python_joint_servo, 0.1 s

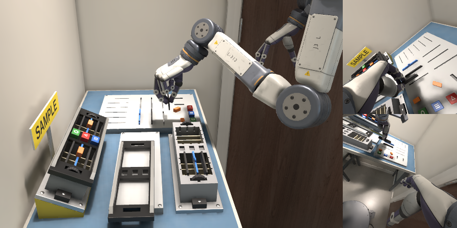R joints 15 12 -49 126 22 -94 21, 332 44 138, -20 3 -98, 71 69 -13, 96, tips 15 -12 123, 21 106 124, 4 106 125, -13 107 122, -28 104 102. L joints -10 16 15 120 -9 -89 48, 400 439 82, 0 0 -100, -52 -86 0, 0, tips 15 -40 124, 24 -54 125, 7 -54 125, -10 -42 56, -22 -41 51. Torso joints 830. Base. Camera -352 943 470, 74 -51 -44, -56 -83 1
right.servo_j([0.267, 0.208, -0.861, 2.200, 0.388, -1.646, 0.361])
right.gripper.move(0.096)
right.move_thumb(0.015, -0.012, 0.123)
right.move_index(0.021, 0.106, 0.124)
right.move_middle(0.004, 0.106, 0.125)
right.move_ring(-0.013, 0.107, 0.122)
right.move_little(-0.028, 0.104, 0.102)
left.servo_j([-0.172, 0.281, 0.267, 2.095, -0.164, -1.556, 0.842])
left.gripper.move(0.000)
left.move_thumb(0.015, -0.040, 0.124)
left.move_index(0.024, -0.054, 0.125)
left.move_middle(0.007, -0.054, 0.125)
left.move_ring(-0.010, -0.042, 0.056)
left.move_little(-0.022, -0.041, 0.051)
torso.move(0.830)
base.move(0.000, 0.000, 0.000)

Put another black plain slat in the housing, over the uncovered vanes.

right.servo_j([0.268, 0.208, -0.861, 2.198, 0.388, -1.645, 0.360])
left.servo_j([-0.179, 0.279, 0.271, 2.100, -0.161, -1.557, 0.840])
left.move_thumb(0.016, -0.050, 0.120)
left.move_index(0.023, -0.049, 0.123)
left.move_middle(0.006, -0.049, 0.123)
left.move_ring(-0.011, -0.042, 0.056)
left.move_little(-0.021, -0.041, 0.052)
